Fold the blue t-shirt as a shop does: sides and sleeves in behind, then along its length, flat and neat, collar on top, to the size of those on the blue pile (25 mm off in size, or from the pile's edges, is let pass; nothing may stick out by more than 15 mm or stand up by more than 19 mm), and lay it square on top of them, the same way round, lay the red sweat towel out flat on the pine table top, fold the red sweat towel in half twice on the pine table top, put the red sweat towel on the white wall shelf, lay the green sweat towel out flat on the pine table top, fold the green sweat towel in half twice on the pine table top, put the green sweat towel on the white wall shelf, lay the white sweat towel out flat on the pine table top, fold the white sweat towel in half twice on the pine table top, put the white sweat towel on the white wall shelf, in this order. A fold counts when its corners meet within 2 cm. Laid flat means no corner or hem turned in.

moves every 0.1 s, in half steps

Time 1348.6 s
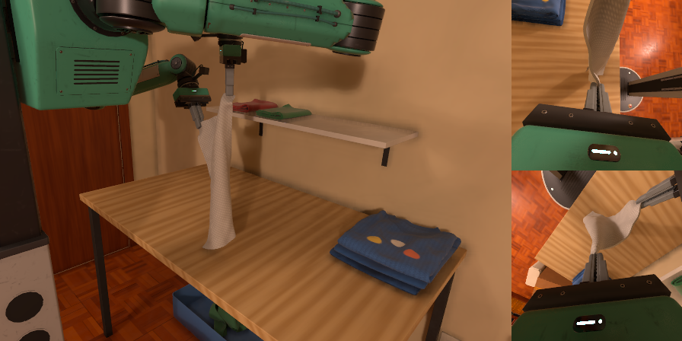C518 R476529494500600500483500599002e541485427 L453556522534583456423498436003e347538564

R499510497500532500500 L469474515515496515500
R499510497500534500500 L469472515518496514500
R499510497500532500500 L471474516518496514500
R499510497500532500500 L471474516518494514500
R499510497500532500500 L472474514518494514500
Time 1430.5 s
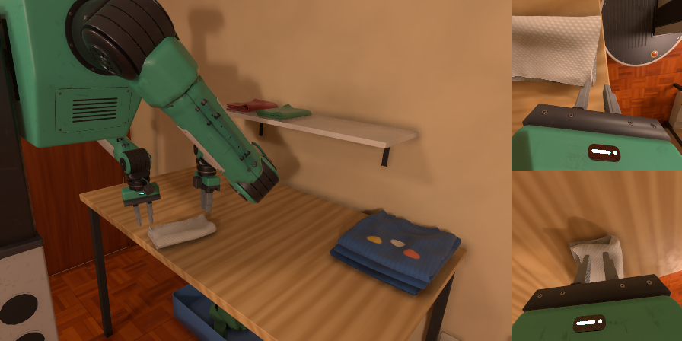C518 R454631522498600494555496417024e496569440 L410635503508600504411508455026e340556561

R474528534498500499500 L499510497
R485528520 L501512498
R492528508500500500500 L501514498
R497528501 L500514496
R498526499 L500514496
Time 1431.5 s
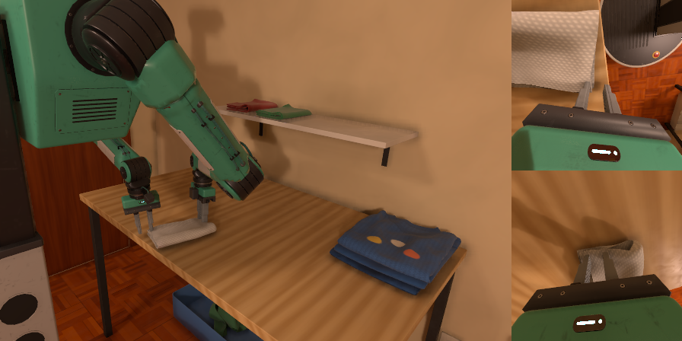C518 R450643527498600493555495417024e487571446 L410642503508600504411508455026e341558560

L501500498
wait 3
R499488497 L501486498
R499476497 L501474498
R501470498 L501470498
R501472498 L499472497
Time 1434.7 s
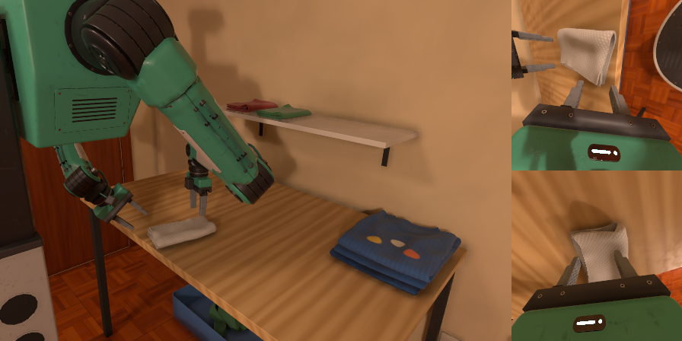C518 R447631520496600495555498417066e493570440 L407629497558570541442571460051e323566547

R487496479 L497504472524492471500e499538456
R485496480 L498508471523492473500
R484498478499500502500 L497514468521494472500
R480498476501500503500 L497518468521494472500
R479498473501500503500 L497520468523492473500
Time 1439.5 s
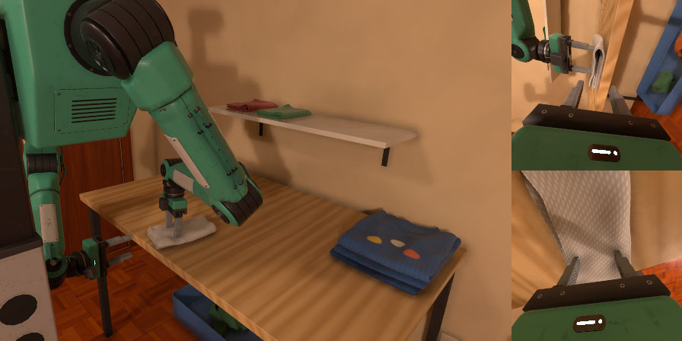C518 R429643503493600495555500417066e487579430 L405643482569504573497600497051e328589508

R495500496500498500500
R492502494500496500500
R487502490500494500500
R484500487500492500500
R480500485500490500500
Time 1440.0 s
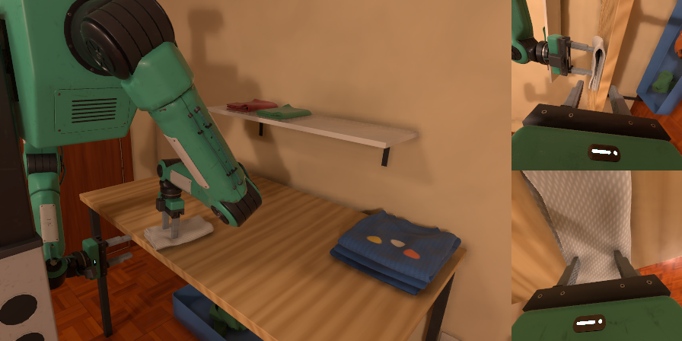C518 R427643502493600495559500420066e486580430 L405643482569504573497600497051e328589508

R480500487500490500500
R481500488499492502500
R481502488499492502500
R480502487500490500500
R480500487500490500500
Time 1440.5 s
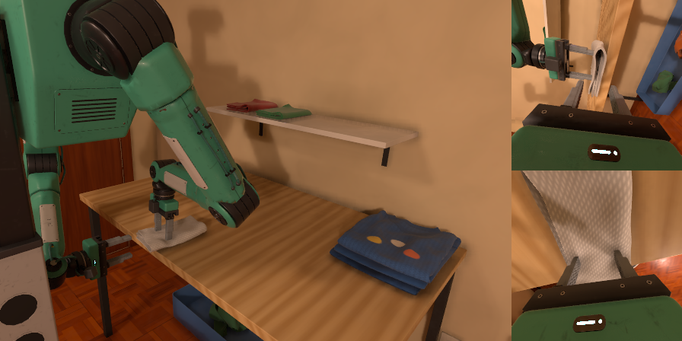C518 R422643499493600495566500425066e485580430 L405643482569504573497600497051e328589508

R480500487500492500500
R482502486500492500500
R483502488
R489500491500496500500
hold
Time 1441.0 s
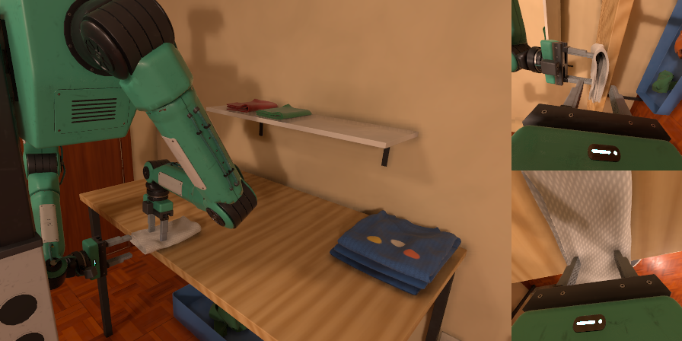C518 R418643497494600495570500428066e483581430 L405643482569504573498600497051e328589508

R497502497
hold
hold
L501500503
L504502506e491498496
L508502512e487498494
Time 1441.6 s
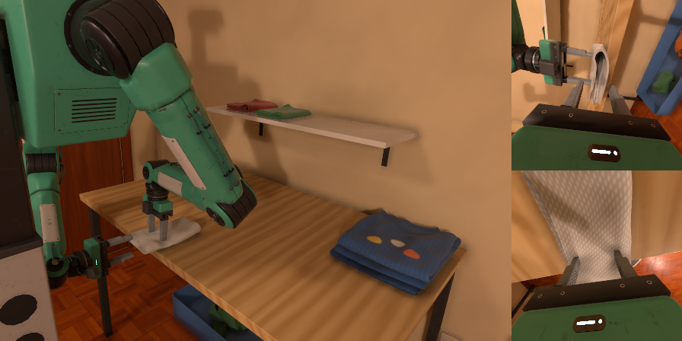C518 R418643497494600494570500428066e483581430 L405644483569504573497600497051e328589508

L509502515e490498498
L513502516
L513500516
L514500517
L515500515
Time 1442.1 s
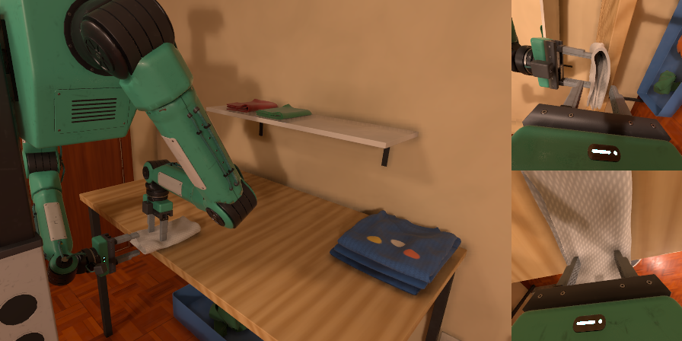C518 R418643497494600494570500428066e483581430 L409644488569504572498600497051e327588509

L513498515
L513498515
L512500512
L509500508
hold
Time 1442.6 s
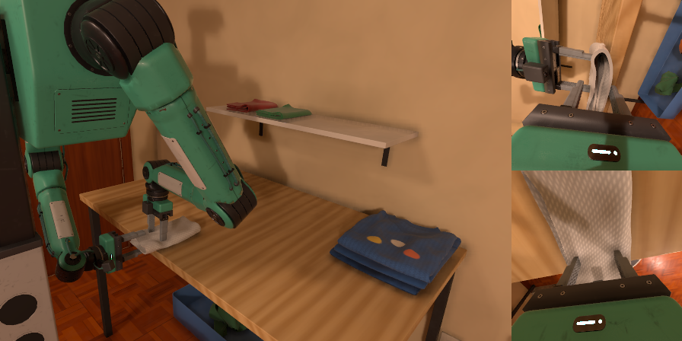C518 R418643497494600494570500428066e483581430 L412644492569503573498600497051e328588511

L500498500
hold
hold
L499498497500500500492
hold
L499500497500500500492
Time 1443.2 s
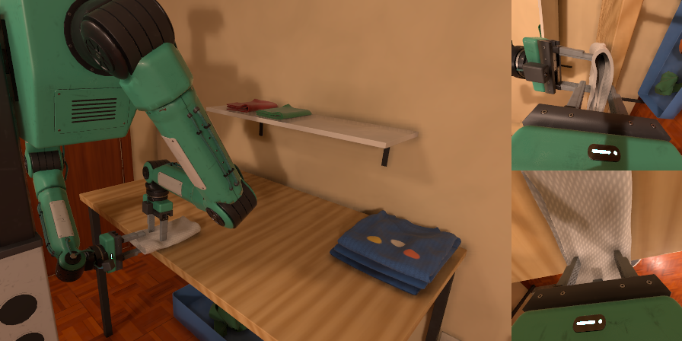C518 R418643497494600494570500428066e483581430 L412644492569504572498600497039e328588511

L499500497500500500492
L501498498500500500492
L500498500501500498492
L500500500501500498492
L499500497500500500492
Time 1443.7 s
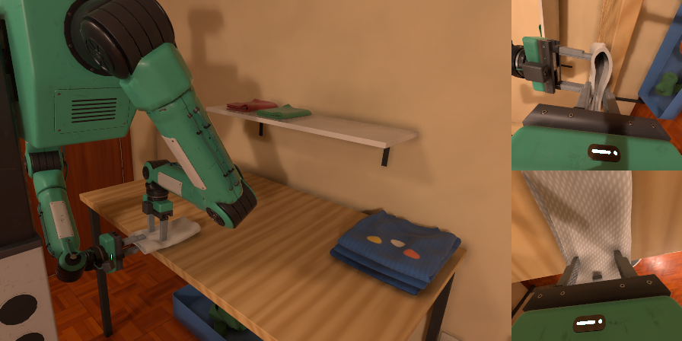C518 R418643497494600494570500428066e483581430 L412644492569503572498600497019e328588511

L499498497500500500492
L499498497500500500492
L501498498500500500493
hold
L498500499500500500496
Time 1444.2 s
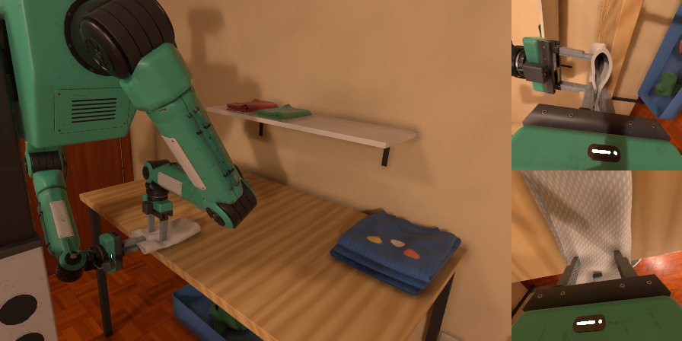C518 R418643497494600494570500428066e483581430 L412644492569503572498600497010e328588511

hold
L499498497500500500496
hold
hold
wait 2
R499490497e506494507
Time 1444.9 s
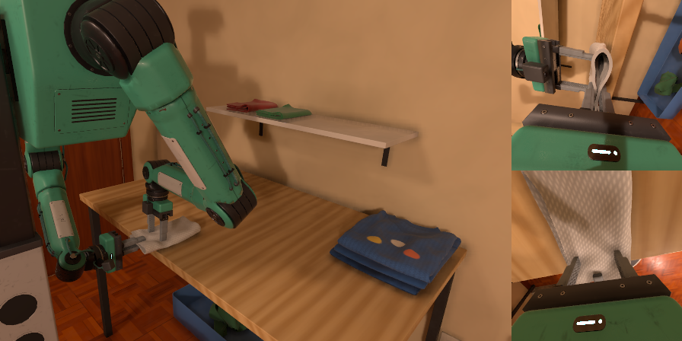C518 R418643497494600494570500428066e483581430 L412644492569504572498600497010e328588511

R499478497
R499466497
R502456496
R511454494500498500500
R523458488
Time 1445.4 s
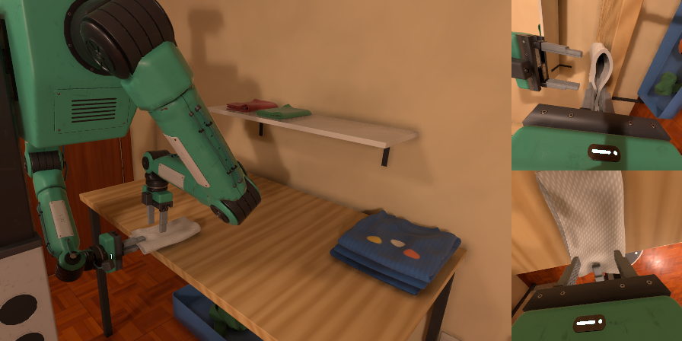C518 R419634496494600494570500429066e486579431 L412644492569504572498600497010e328588511

R542462475
R563464460500498500500
R578466451e570474450
R586468444498498499500
R578474440498496499500
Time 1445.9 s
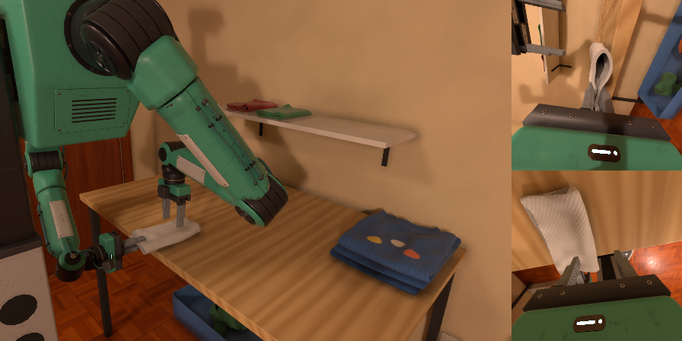C518 R436624485494600494571500430066e502574419 L412644492569504572498600497010e328588511

R572476440500496500500
R568476438503494499500
R565478437502492496500e555458430
R566478435502492496500e551454428
R565480437503492499500e545452422 L500500500
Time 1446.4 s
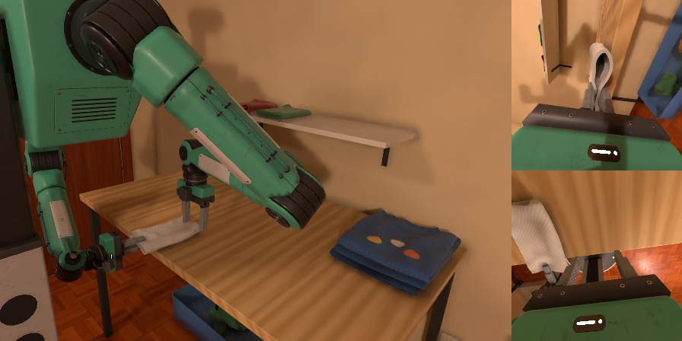C518 R456618469496600496576500435066e517563399 L412644492569504572498600497010e328588511

R568482434503492499500e541448415
R569482432502494496500e538442412
R569482432502494496500
R572484429503492497500
R573488427503492497500
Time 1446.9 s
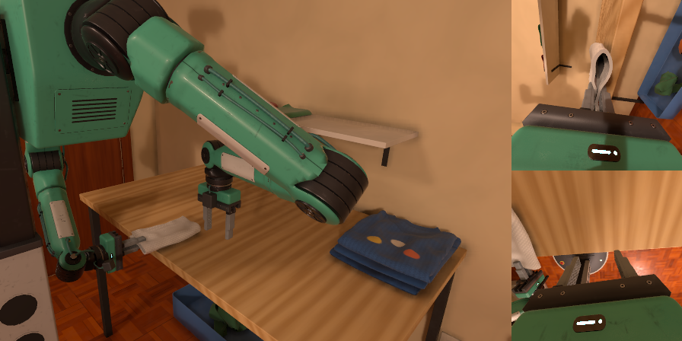C518 R475614450498600499580501440066e526547373 L412644492569504572498600497010e328588511

R571488428502492496500
R559490441501494498500
R540494459501496498500
R520498478
hold
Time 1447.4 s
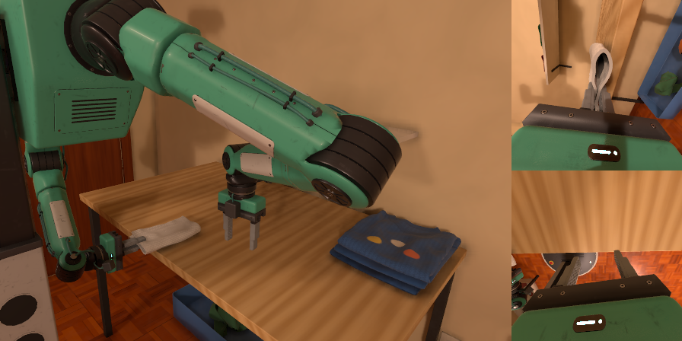C518 R489612437500600500583500444066e527532356 L412644492569504573498600497010e328588511

R498498499500500500500
hold
hold
hold
L498492499
L499484502
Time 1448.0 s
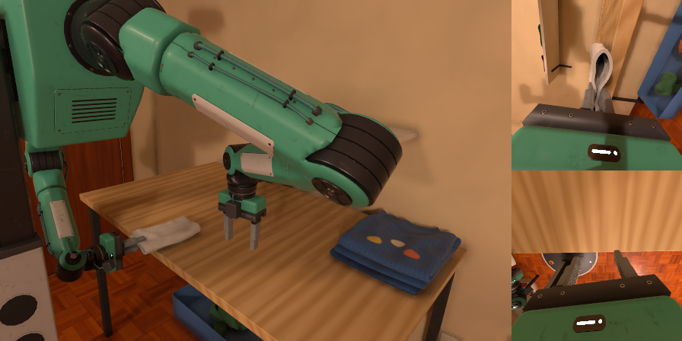C518 R489612437500600500583500444066e527532355 L413644491569504572498600497010e328588511

L500474504500500500500
L505466504499500502500
L507464505
L506462507500500500500
L507460509500500500500e498490525
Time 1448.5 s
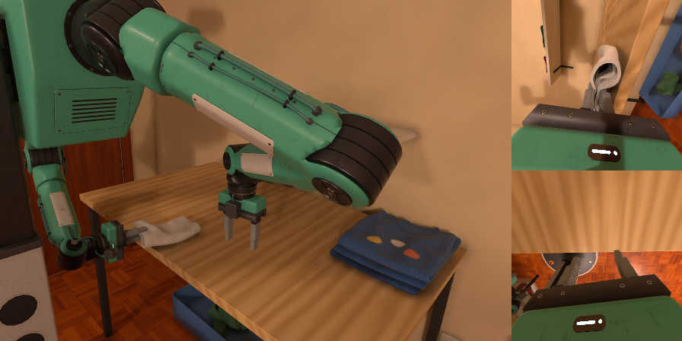C518 R489612437500600500583500444066e527532355 L414635493569506572496600496010e325586515

L509458510499500502500
L510458511497500503500
L510458511497500503500
L513454515497500503500
L515452515496500505500
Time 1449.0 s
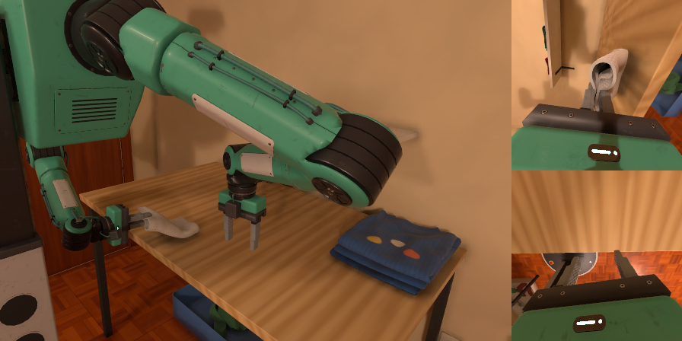C518 R489612437500600500583500444066e527532355 L417624496568510572493599493010e324583521

L519452517494500504500
L520452520494500504500e501488527
L522450520496500505500e506490527
L523450523496500505500e507490525
L521452522494500504500
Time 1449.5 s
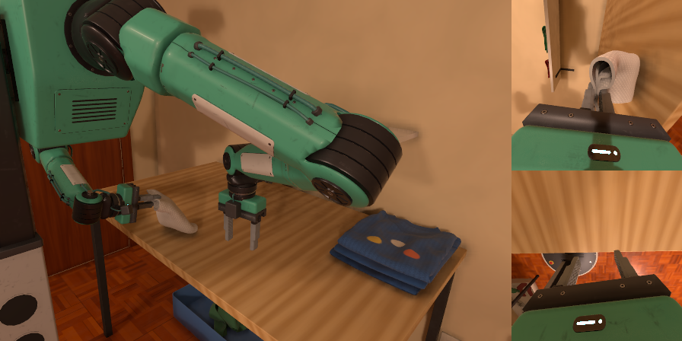C518 R489612437500600500583500444066e527532355 L423611502568517572488599488010e324580528

L523450523494500504500
L526450525496500505500
L527452527
L530450531497500503500
L531452533497500503500e523490527
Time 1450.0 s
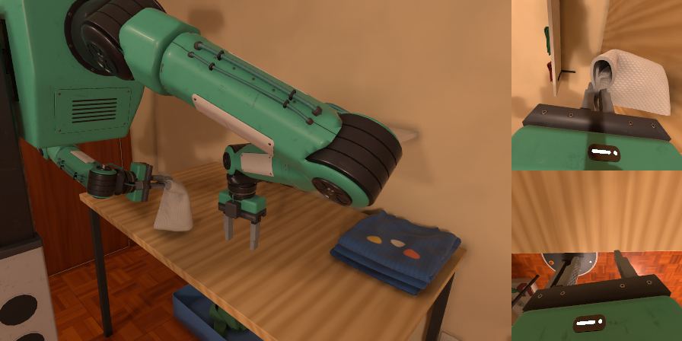C518 R489612437500600500583500444066e527532355 L431597509567523571484597484010e327578533

L533450534497500503500e528490530
L535450535497500503500
L535450535497500503500
L534448537497500503500
L536446538
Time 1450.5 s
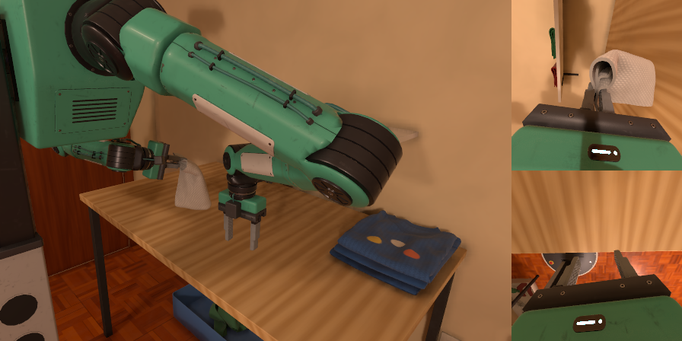C518 R489612437500600500583500444066e527532355 L441584519566527570481596481010e334575540

L538446538497500501500e537486529
L541446542
L543444543499500502500
L541446542
L542444544497500501500
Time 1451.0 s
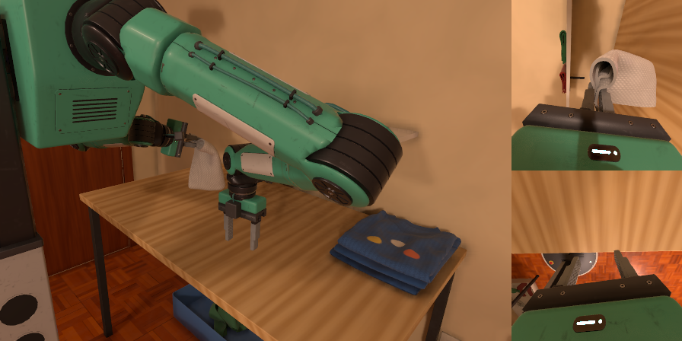C518 R489612437500600500583500444066e527532355 L453569530566528570480596480010e344572547

L543442547e545476533
L542442544e547472533
L542440544499500502500
L540438544
L537438540497500501500
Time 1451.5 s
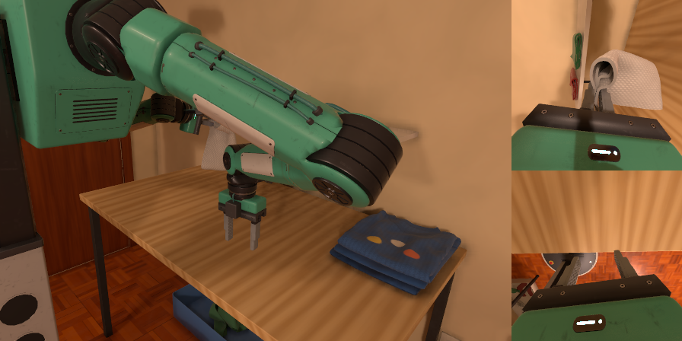C518 R489612437500600500583500444066e527532355 L465553542566530569479596479010e356565555

L536436538
L533434534
L529430532
L528430530e544462524
L527426529
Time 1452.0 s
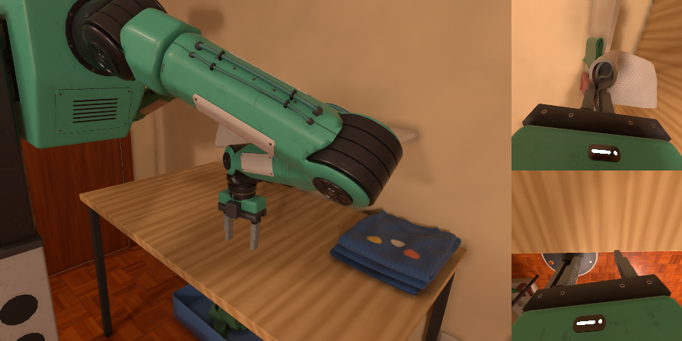C518 R489612437500600500583500444066e527532355 L475535552566530569479595478010e368557561

L525424528
L524426526
L517440521
L510454513
L502476505
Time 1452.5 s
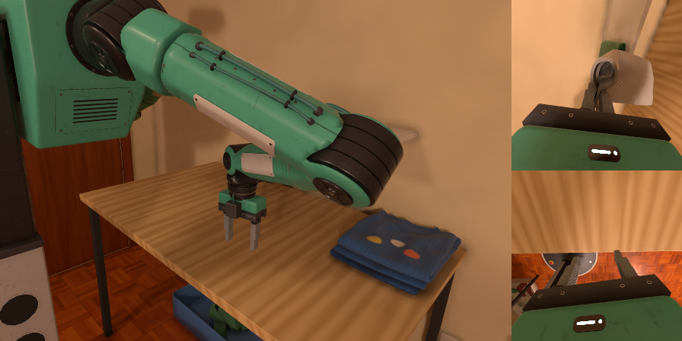C518 R489612437500600500583500444066e527532355 L481518558566530569479595478010e378548565

L497490501
hold
hold
hold
hold
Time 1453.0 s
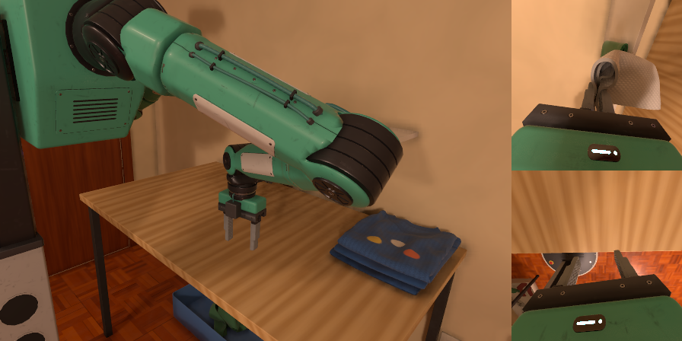C518 R489612437500600500583500444066e527532355 L481517558566530569479595478010e378547565

L496500500
L495500502499500502500
hold
L496498500
hold
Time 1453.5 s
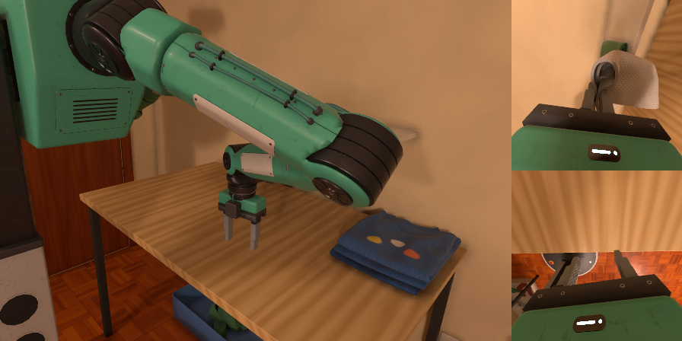C518 R489612437500600500583500444066e527532355 L481518558566531569479595478010e378547565

hold
hold
hold
hold
hold
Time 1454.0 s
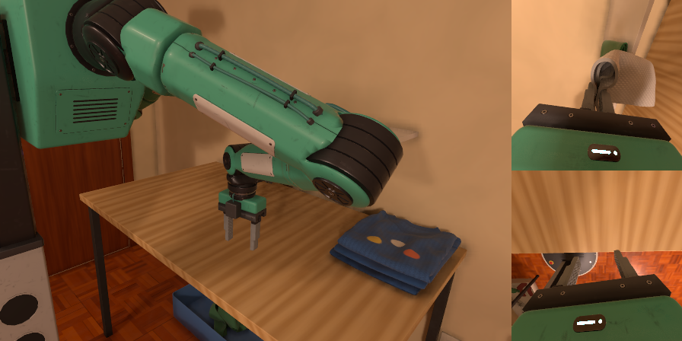C518 R489612437500600500583500444066e527532355 L481518558566531569479595478010e378547565

hold
hold
R498494499e504492506 L496492500
R498480499e504478506 L496478500e499478502
R497462501e501464503 L496462500e499462502
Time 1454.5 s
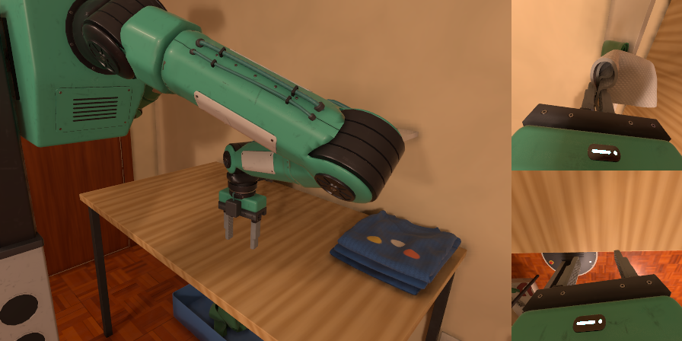C518 R489610437500600500583500444066e527529356 L481515559566531569479595478010e378545565

R496450500e501458503 L496452498e502454501
R496446498e502454501 L496446498e506452501
R498450499e502456501 L496450498e504456500
R498456499e501460503 L496456500e500458500
R497466501e500464504 L497466501e496464498
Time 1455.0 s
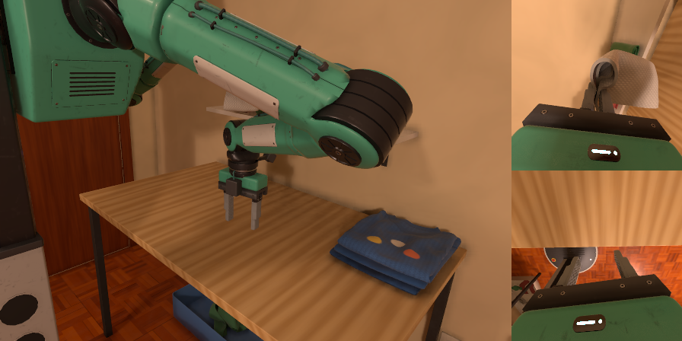C518 R489597437500600500583500444066e527517355 L481503558566531569479595478010e379533566

R497480501e498474504 L497480501e495474498
L496494498e496490498
hold
hold
R498496499
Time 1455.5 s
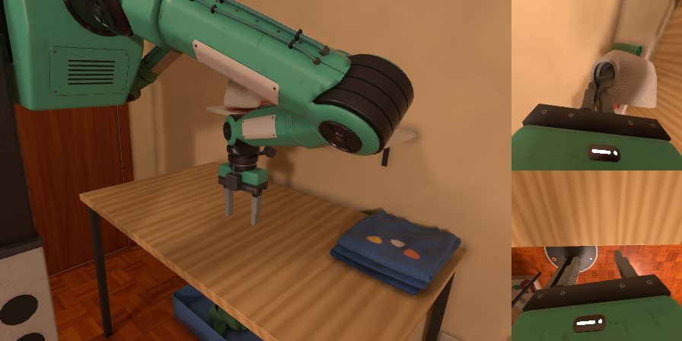C518 R489595437500600500583500444066e527514356 L481500558566531569479595478010e378530565

hold
hold
B500498500
B501490500
B501478500
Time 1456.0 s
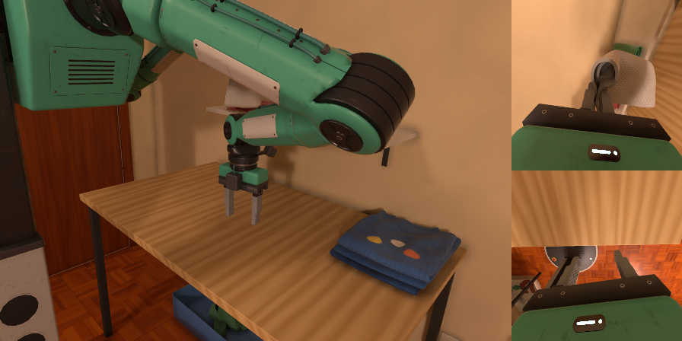C518 R489595436500600500583500444066e528514354 L481500558566531569479595478010e379530564

B501464500
B502453500
B503445500
B503442500
B502442500
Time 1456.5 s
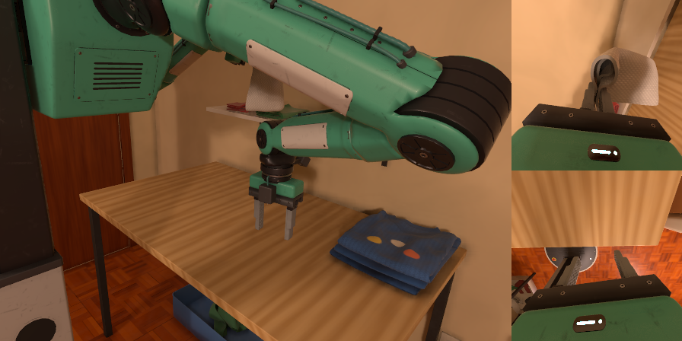C518 R510595418500600500583500444066e548514338 L502500540566531569478595478010e399530547

L492498503 B502447500
B502454500
B502465500
B501479500
hold
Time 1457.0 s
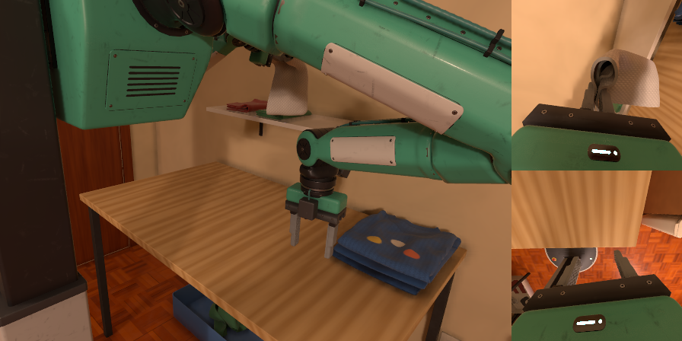C518 R527595404499600500583501444066e564514324 L519500525566531569478595478010e414530533

hold
hold
hold
hold
hold
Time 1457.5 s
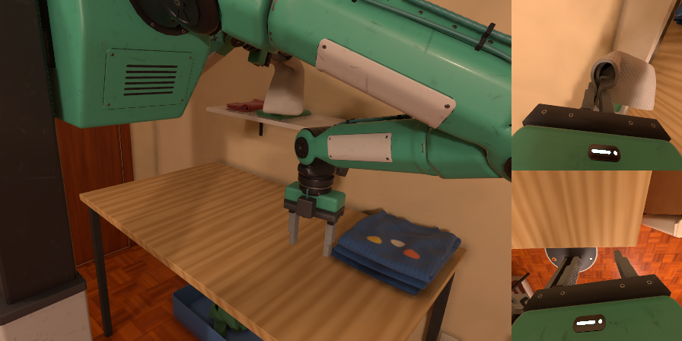C518 R526595405500600500583500444066e564514323 L518500526566531569479595478010e415530533

hold
hold
hold
hold
hold
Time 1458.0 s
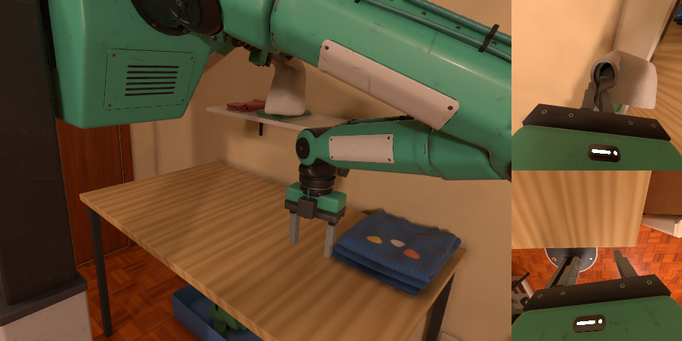C518 R526595405500600500583500444066e564514323 L518500526566531569479595478010e415530533

hold
hold
hold
hold
hold
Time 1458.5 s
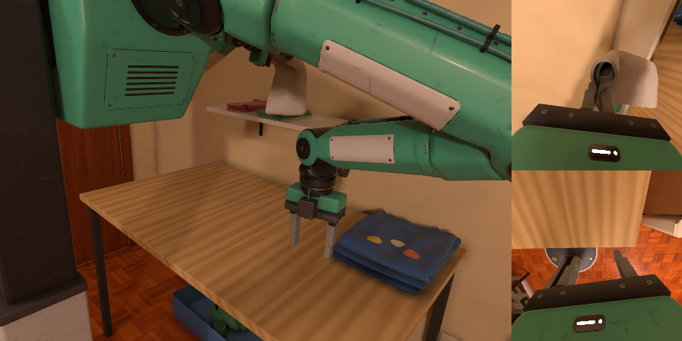C518 R526595404500600500583500444066e564514323 L518500526566531569479595478010e415530533

hold
hold
hold
hold
hold
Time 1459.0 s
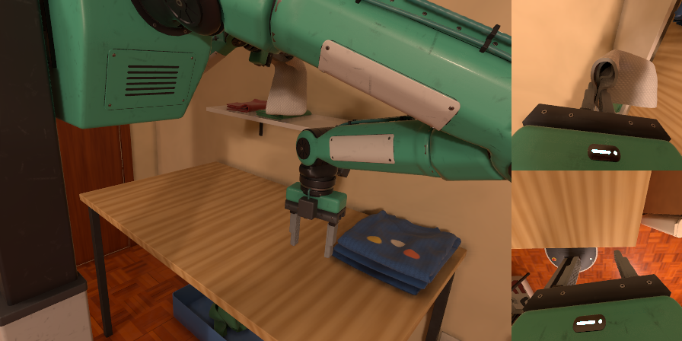C518 R526595404500600500583500444066e564514323 L518500526566531569479595478010e415530533

hold
hold
hold
hold
hold
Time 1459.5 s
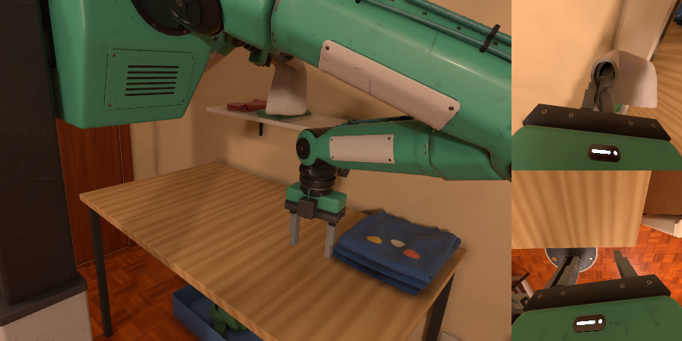C518 R526595404500600500583500444066e564514323 L518500526566531569479595478010e415530533

hold
hold
L510498513
L523498527500502500500
L538498543500504500500
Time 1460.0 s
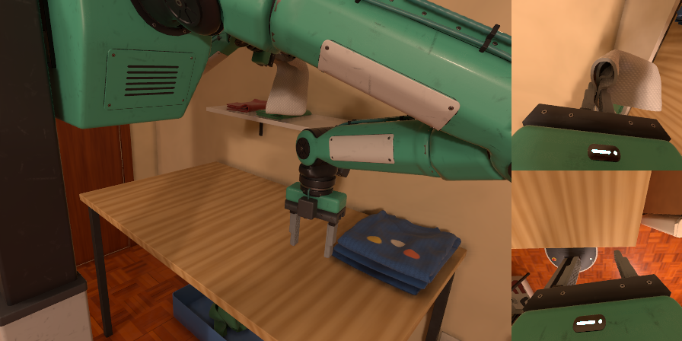C518 R526595404500600500583500444066e564514323 L521500529566531569478595478010e415529533

L546498555498506499500
L549498558498506499500
L549498558500506500500
L547498553500506500500
L545498552500506500500
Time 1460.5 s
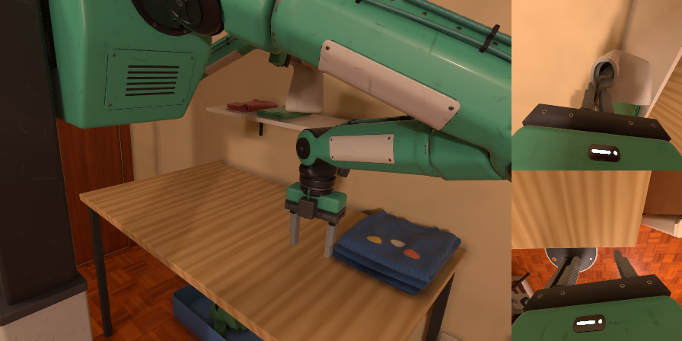C518 R526595405500600500583500444066e564514323 L535500544569531565478595479010e418526534

L545496552500506500500
L543498551500506500500
L542498549498506499500
L541498546498506499500
L538498543500508500500
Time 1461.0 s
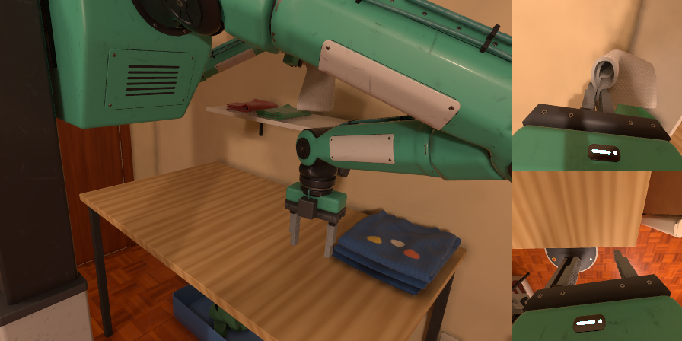C518 R526595405500600500583500444066e564514323 L548500558573531561477595480010e423521535

L537498545500508500500
L537500545500506500500
L538502543500506500500
L536504542500508500500
L535506539499508502500
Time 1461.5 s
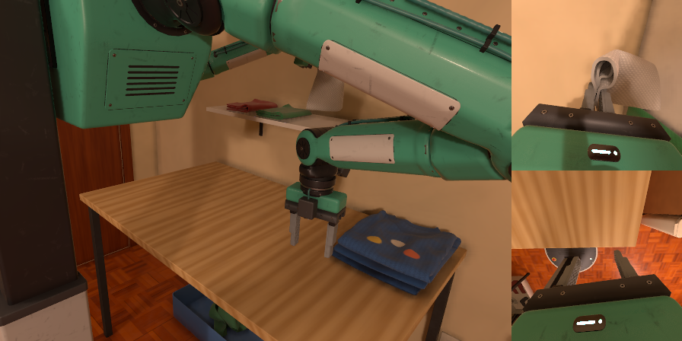C518 R526595404500600500583500444066e564514323 L559501571577531556475595481010e429516535

L532506538500508500500
L530510537500508500500
L528510532500508500500
L525510528500508500500
L518510523500506500500
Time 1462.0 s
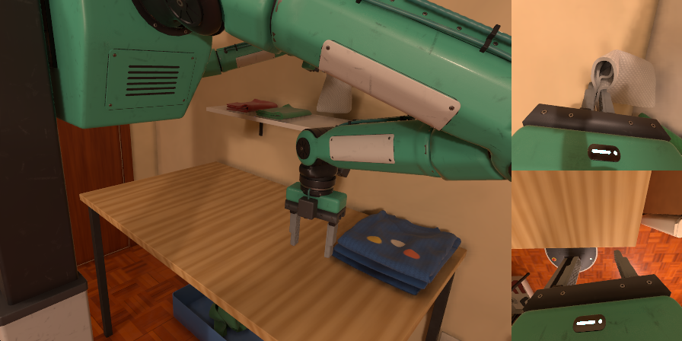C518 R526595404500600500583500444066e564514323 L569504580580531551474595483010e436511534

L514510519502504501500
L513514516502504501500
L511514516500504500500
L508516512500504500500
L507516509
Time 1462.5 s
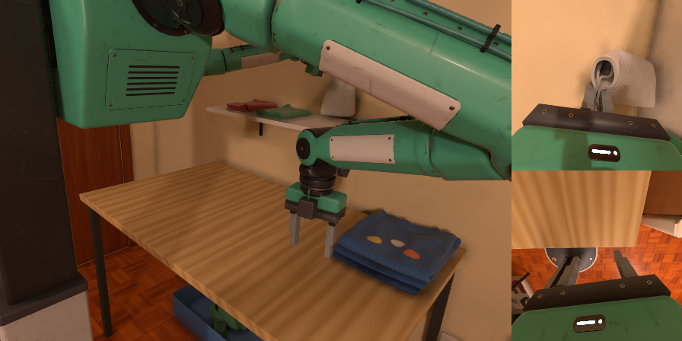C518 R526595404500600500583500444066e564514323 L573509585582531548474595484010e439509532

L501514507499502502500
L498510504499502502500
hold
hold
hold
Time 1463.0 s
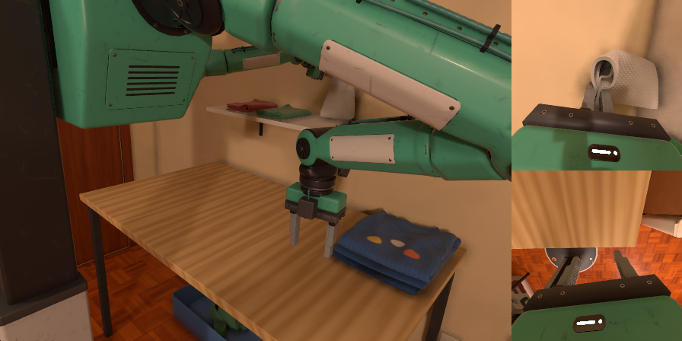C518 R526595404500600500583500444066e564514323 L574511586583531547473595484010e441508532

hold
hold
hold
L495498498
hold
